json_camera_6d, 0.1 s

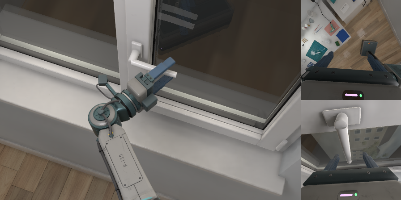R 45 -75 1087, 74 -61 29, 3 -40 -92, 75. L -1197 534 643, -3 40 92, 90 -39 20, 110. Camera 2442, 3 -40 -92
{"right": {"position": [0.045, -0.075, 1.087], "rotation": [-0.672, -0.688, 0.274, 0.031, -0.396, -0.918], "gripper": 0.075}, "left": {"position": [-1.197, 0.534, 0.643], "rotation": [-0.438, -0.830, 0.346, 0.899, -0.392, 0.198], "gripper": 0.110}}

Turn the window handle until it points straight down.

{"right": {"position": [0.045, -0.075, 1.089], "rotation": [-0.672, -0.688, 0.274, 0.031, -0.396, -0.918], "gripper": 0.035}, "left": {"position": [-1.197, 0.533, 0.643], "rotation": [-0.438, -0.830, 0.345, 0.898, -0.392, 0.198], "gripper": 0.110}}
